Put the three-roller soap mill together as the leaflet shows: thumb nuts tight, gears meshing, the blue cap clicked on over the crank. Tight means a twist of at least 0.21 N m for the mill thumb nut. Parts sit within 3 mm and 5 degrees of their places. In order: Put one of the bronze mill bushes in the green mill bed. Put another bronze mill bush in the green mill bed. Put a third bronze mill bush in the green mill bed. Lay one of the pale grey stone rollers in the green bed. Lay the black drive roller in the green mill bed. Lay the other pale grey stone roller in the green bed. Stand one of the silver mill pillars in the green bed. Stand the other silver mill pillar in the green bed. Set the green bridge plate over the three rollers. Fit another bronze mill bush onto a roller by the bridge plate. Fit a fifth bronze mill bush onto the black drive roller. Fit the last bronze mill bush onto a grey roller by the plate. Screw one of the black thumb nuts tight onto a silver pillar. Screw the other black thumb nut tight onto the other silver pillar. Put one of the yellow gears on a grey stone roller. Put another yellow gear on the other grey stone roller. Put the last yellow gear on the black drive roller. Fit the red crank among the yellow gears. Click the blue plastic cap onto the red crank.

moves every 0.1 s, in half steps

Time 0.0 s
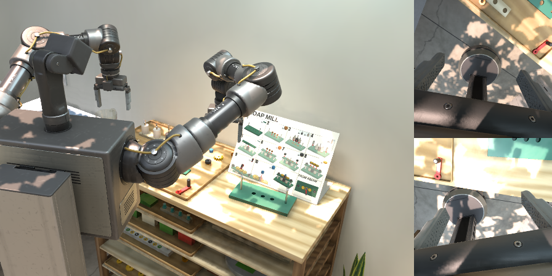C529 R517690585500600500598500479110e540614530 L411676623500600500598500479110e361605586

hold
R500494500 L500494500
R500480500e500482500 L500480500e500482500
R500464500e500464500 L500462500e500464500
R498450498e500452500 L498450500e500450500
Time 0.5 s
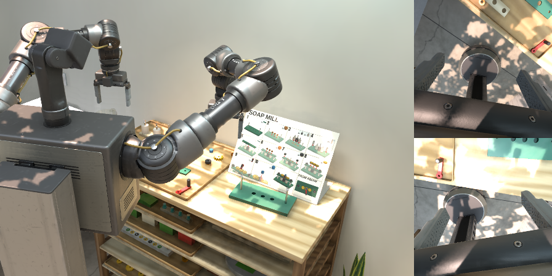C529 R517685585500600500598500479110e540610530 L411671623500600500598500479110e362601586

R498444498e498450500 L498446498e502450496
R500448500e498452500 L500448498e502452498
R500454500e500454500 L500454500e500456500
R500466500e502460500 L500466500e496462504
R500482500e502474502 L500482500e496474504
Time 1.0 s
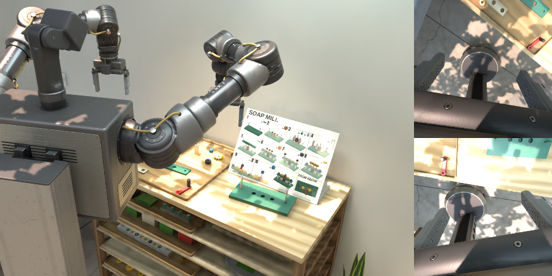C529 R517673585500600500598500479110e540598529 L411660623500600500598500479110e362589586

hold
hold
hold
hold
hold
B500500499
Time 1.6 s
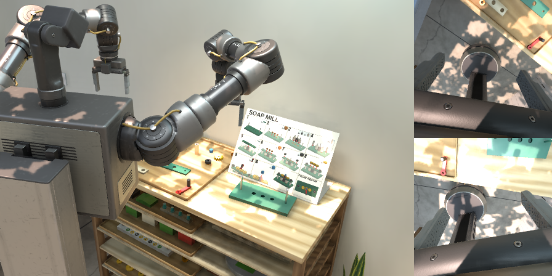C529 R517674585500600500598500479110e540597530 L411660623500600500598500479110e361588586

B502500493
B505500484
B508500474
B511500465
R506502500 L506500500 B514499457
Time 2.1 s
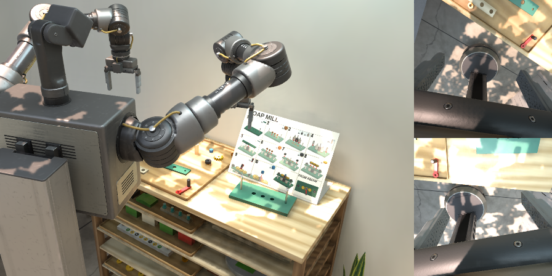C529 R527673578500600500595500470110e544597523 L424660625500600500595500470110e370588592

L506500500 B517499449
R502500498 B519499443
B521499436
R502500498 B522499431
L502500498 B523498426
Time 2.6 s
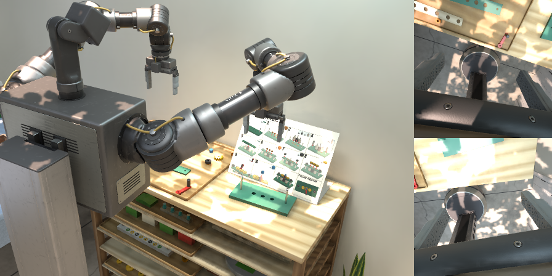C529 R551673557500600500586500449110e555597500 L463660627500600500586500449110e401588605

R502500496 B525498421
B526498420
B527498419
B526498419
B526498418
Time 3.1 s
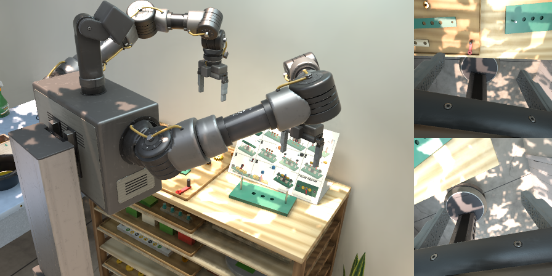C529 R575674521500600500567500425110e561597466 L511660614500600500567500425110e445588613

B526498420
B525498424
B523498428
B521498433
B520498440
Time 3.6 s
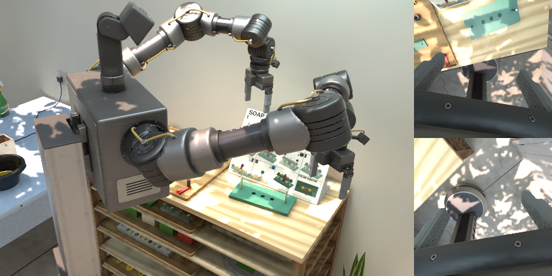C529 R585674484500600500544500410110e557597434 L550660591500600500544500410110e486588607

R496498502 B517499447
B515499455
L496498504 B512499461
R498498502 B509499470
R498498502 B506499480
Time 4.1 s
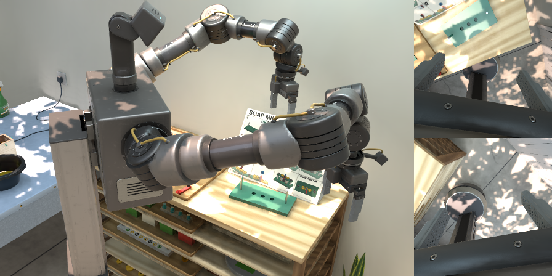C529 R587674464500600500530500405110e551597417 L567660575500600500531500405110e509588599

L496498502 B504499489
R498498506 L496500506
hold
hold
R500498500
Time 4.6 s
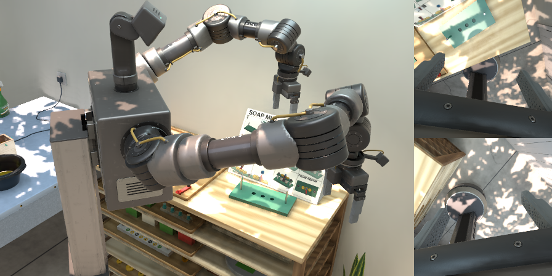C529 R587673463500600500529500404110e550597416 L568660574500600500529500404110e512588599

hold
hold
hold
hold
hold
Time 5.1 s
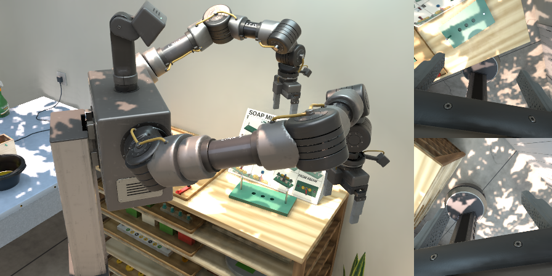C529 R587673463500600500529500404110e550597416 L568660574500600500529500404110e512588599

L489508509500502500497e493494516 B500500500
L479518519500506500481e482490535
L464528532500508500500e471486554
L451538543500508500463e466488566
L439546557500508500500e461500584
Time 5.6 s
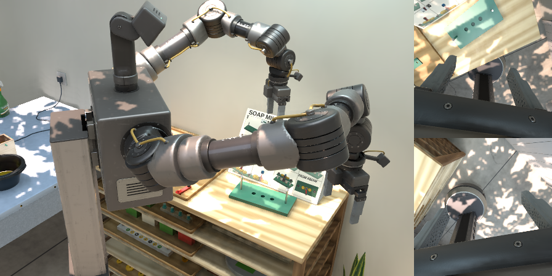C529 R587673463500600500529500404110e550597416 L560666581500600501524501403070e507586608

L430552564498508500470e459514592
L428556568498508500500e457524594
L432556566500510500482e457526586
L432556566500508500500e457530580
L430556564500508502500e454528574
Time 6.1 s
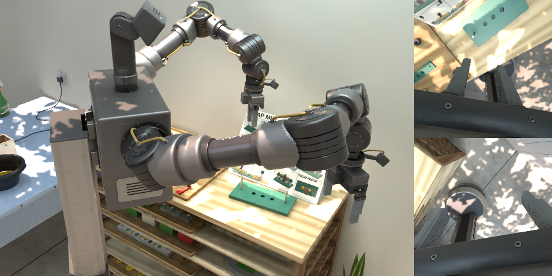C529 R587673463500600500529500404110e550597416 L542681598501600500517500401037e496591631

L428556564500508502500
L428556562500508500500
L428558562500508500500
L428558562500506500500
L430560564500506502500
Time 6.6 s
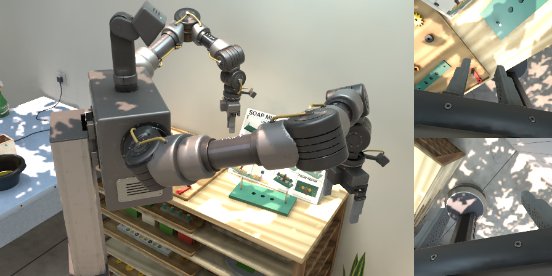C529 R587673463500600500529500404110e550597416 L524696614500600500510500401037e482600649

L430560566500508502500e439540553
L430560566500508500500e433550552
L432560564500508500500e425562556
L432560566500506500500
L430560566502506500500
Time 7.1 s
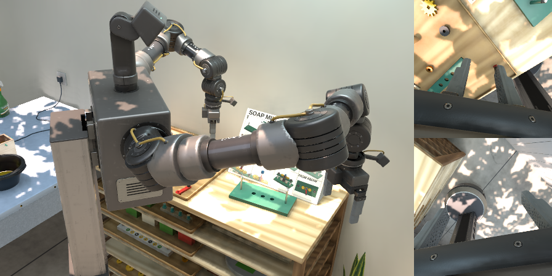C529 R587673463500600500529500404110e550597415 L507712632500600499504499400037e464614663

L430558564502508500500e414558537
L430556564500508500500
L430558566500508500500
L432558564500508500500e413552517
L434560562502508500500
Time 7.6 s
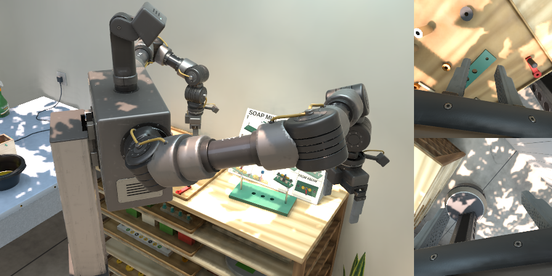C529 R587673463500600500529500404110e550597416 L489727648500600499496499400037e442628670

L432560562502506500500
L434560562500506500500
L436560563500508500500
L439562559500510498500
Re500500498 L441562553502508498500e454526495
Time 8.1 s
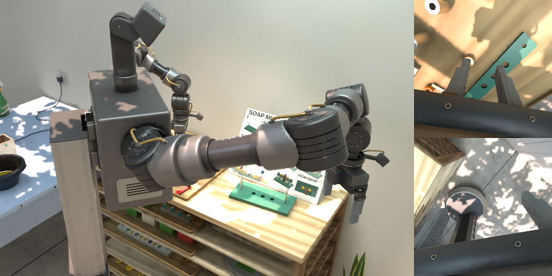C529 R587673463500600500529500404110e550597416 L473743664500600499489499401037e425636670

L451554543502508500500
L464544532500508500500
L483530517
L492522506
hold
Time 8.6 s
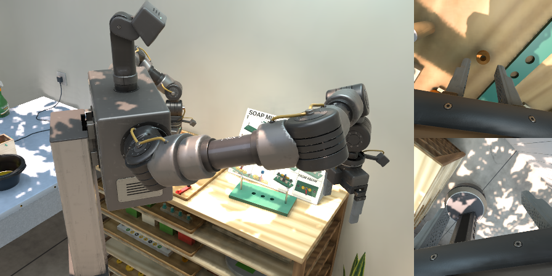C529 R587673463500600500529500404110e550597416 L466752669500600499485499401037e422640670

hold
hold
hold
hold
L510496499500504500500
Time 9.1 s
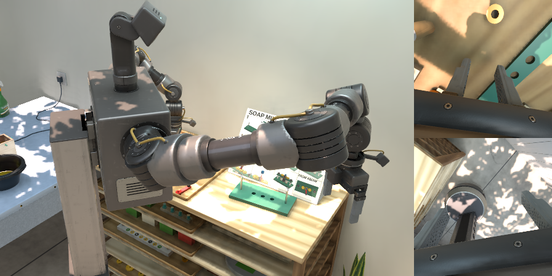C529 R587673463500600500529500404110e550597416 L466752669500600500485500401037e422640670

L522492497500510500500
L540488494500514500500
L551488491502518500500
L549496491502518500500
L538508494500516500500
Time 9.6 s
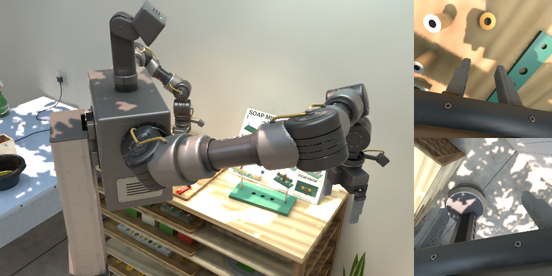C529 R587673463500600500529500404110e550597416 L477750668500600500471500404037e429640670

L520514497
L506514498
L498510500
hold
L500500500
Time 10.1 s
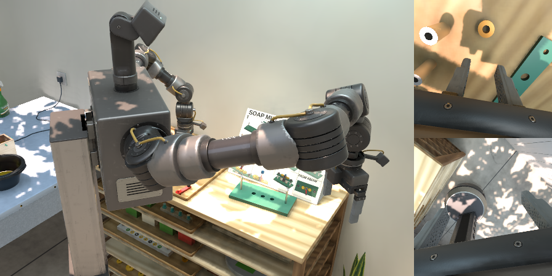C529 R587673463500600500529500404110e550597416 L478753668500600500469500405037e433641670

hold
hold
L510494499500504500500
L522490495500506500500
L540484492500508500500
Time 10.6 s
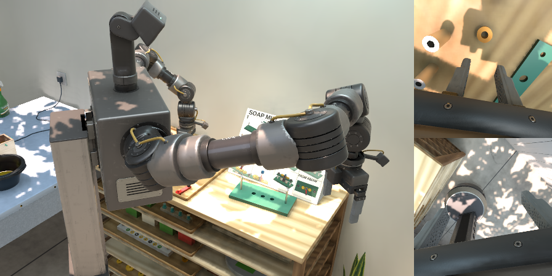C529 R587673463500600500529500404110e550597416 L481751667500600500467500406037e435641670

L551484491500508500500
L549494491500510500500
L536508494500508500500
L520514497
L506514498
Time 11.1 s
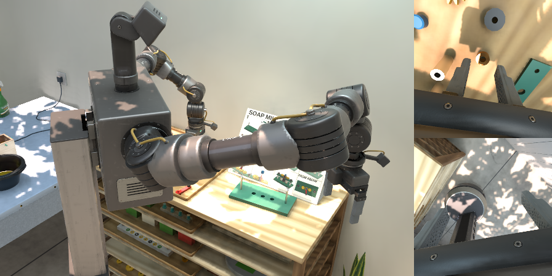C529 R587673463500600500529500404110e550597416 L491752665500600500461500408037e444642669

hold
hold
L500500500
hold
hold
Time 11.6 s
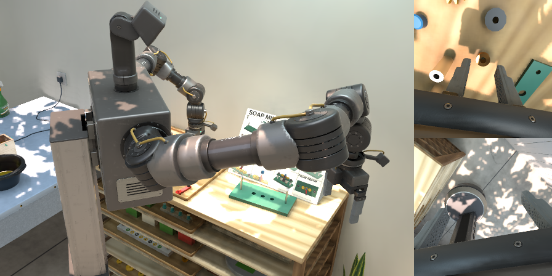C529 R587673463500600500529500404110e550597416 L490752665500600500461500408037e444642669

L500506500
L500514500e510502499
L500524500e516506497
L502528500
L500526502
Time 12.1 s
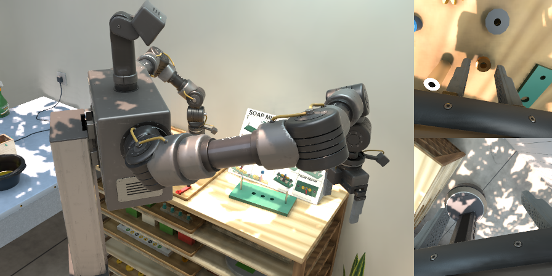C529 R587673463500600500529500404110e550597416 L491757666500600500461500408037e447644669

L500522500
L500516500
L498510500
hold
hold
L500500500500500500475
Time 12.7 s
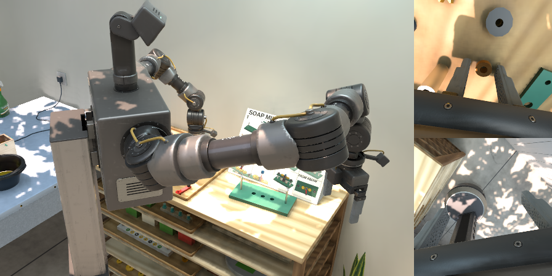C529 R587673463500600500529500404110e550597415 L491760666500600500461500408037e448646668

hold
hold
hold
hold
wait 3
L500486500
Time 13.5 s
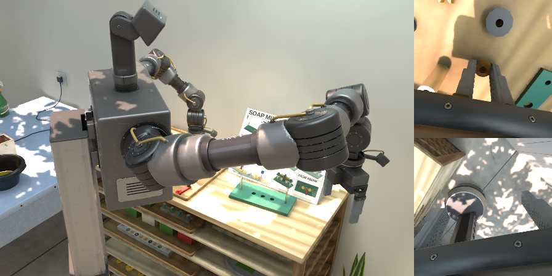C529 R587673463500600500529500404110e550597415 L491760666500600500461500408021e448646668

L502472498
L515458487500502500500
L532454472
L557454447500502500500
L574460428500502502500
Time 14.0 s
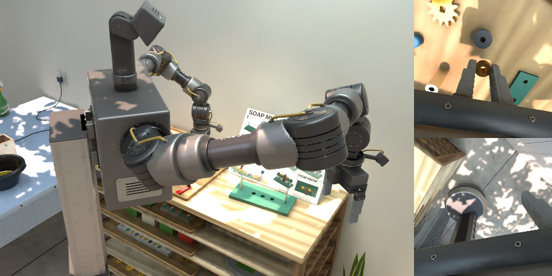C529 R587673463500600500529500404110e550597416 L499750658501600500460500408021e450642668

L585468421500504502500e587488479
L585474419e592490473
L583478418500502500500e590494467
L581482416500502500500e590498461
L581486418
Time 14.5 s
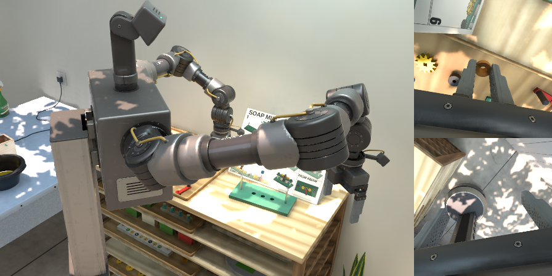C529 R587673463500600500529500404110e550597416 L520744637500600500458500409021e472640661

L581488418500502500500
L583488420500502498500
L583492418500504498500
L581492418e584500433
L579494418500502500500
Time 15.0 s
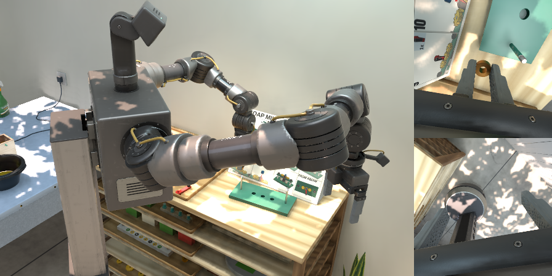C529 R587673463500600500529500404110e550597416 L541742616500600500456500410021e494641646

L583498418500502500500
L585504421500502500500
L585506421
L583508420500504498500
L574516426
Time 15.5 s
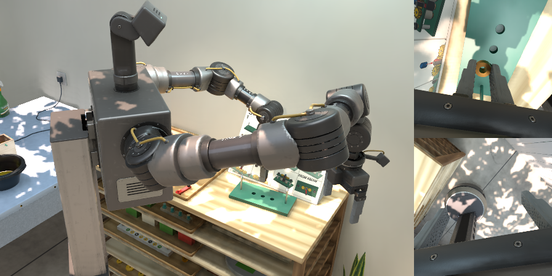C529 R587673463500600500529500404110e550597416 L562743596500600500454500411021e513645623

L564526435
L540538458500502500500
L517544483
L506536500
L502520502500500498500
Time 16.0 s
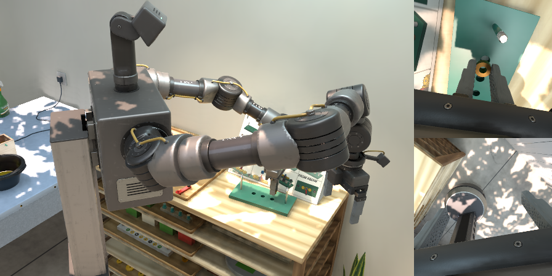C529 R587673463500600500529500404110e550597416 L570752588500600500453500412021e519652606

L500508502
hold
hold
hold
hold
L498502500
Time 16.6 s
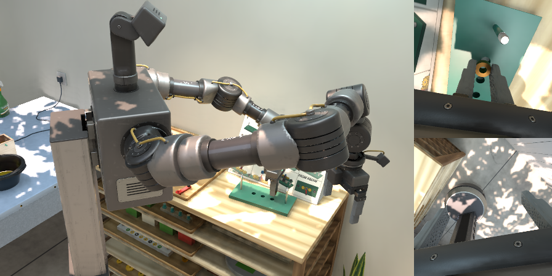C529 R587673463500600500529500404110e550597416 L570753588500600500453500412021e519653606

L498504498e504496496
L496508496
L496508496
L496510496
L498510496
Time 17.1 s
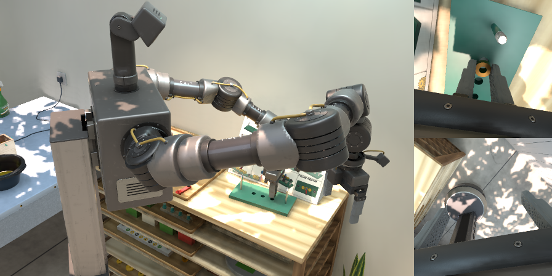C529 R587673463500600500529500404110e550597416 L569754588500600500453500412021e519654605

L498510498
L500510500
L500510500
hold
L500502500
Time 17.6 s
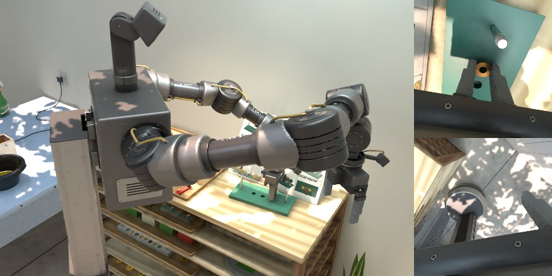C529 R587673463500600500529500404110e550597416 L569757587500600500453500412021e519656604

L500502502
hold
L500504500
L500506500
L498506500
L498506500
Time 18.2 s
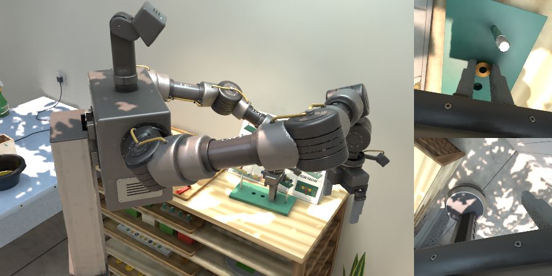C529 R587673463500600500529500404110e550597416 L569758587500600500453500412021e519656603

L498506500
L500504500
hold
hold
L500502500500500500514
hold
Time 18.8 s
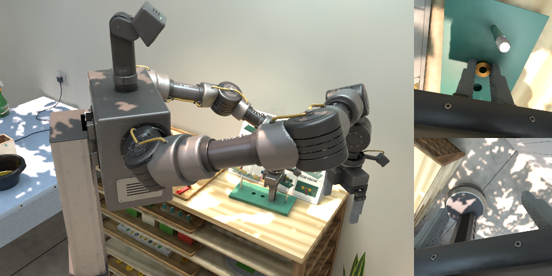C529 R587673463500600500529500404110e550597416 L569759587500600500453500412021e519657603

hold
hold
L500496500
L500484500
L498466502
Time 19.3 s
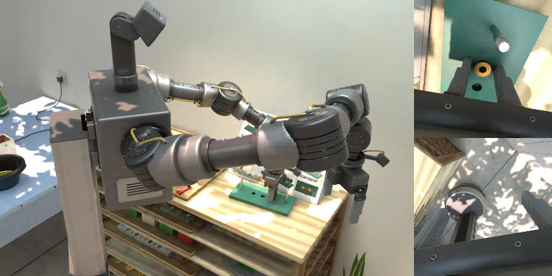C529 R587673463500600500529500404110e550597416 L569758587500600500453500412035e519656604

L487446511500502500500
L475432523500504500504
L454432539500504500500
L435442552500506500500e461448596
L422454564500506502500e450454597
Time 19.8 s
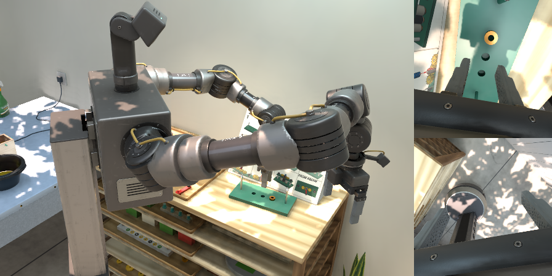C529 R587673463500600500529500404110e550597416 L561743594501600501450501413039e514645621

L416464569e438462597
L414474571498504502500
L414482571498506502500
L414486573500506502503
L414488575
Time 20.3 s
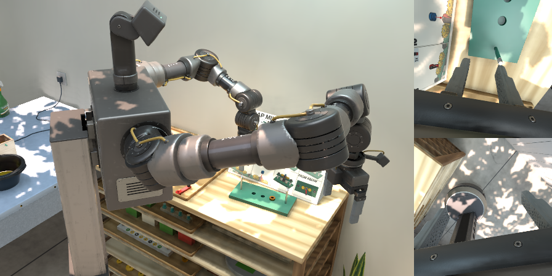C529 R587673463500600500529500404110e550597415 L539736613500600500446500416039e496638645

L416492573500504500500
L416496571500506500495e416488561
L414498571e415486555
L414498573500504502500
L416500573500504500500
